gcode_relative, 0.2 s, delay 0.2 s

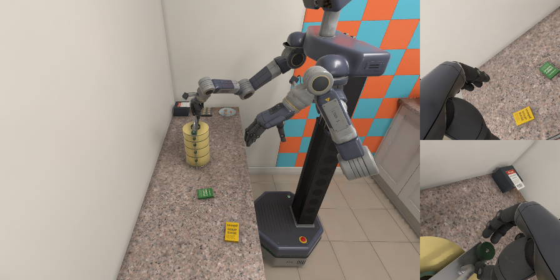R 603 -83 257, 0 0 -100, 48 -88 0, 34, tips 15 22 124, 24 72 125, 7 72 125, -10 40 66, -21 39 59. L 321 401 434, 0 0 -100, -100 0 0, 96, tips 15 12 123, 21 -106 124, 4 -106 125, -13 -107 122, -28 -104 102. Base. Camera 474 1012 872, 4 -81 -58, -100 -3 -3

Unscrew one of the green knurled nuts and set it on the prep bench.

T1 G91 G1 X0.0 Y0.0 Z0.0 A0.0 B0.0 C0.0 S21.1
T1 M100 (thumb) 0.1 2.0 0.0
T1 M100 (index) 0.0 -2.6 0.0
T1 M100 (middle) 0.0 -2.6 0.0
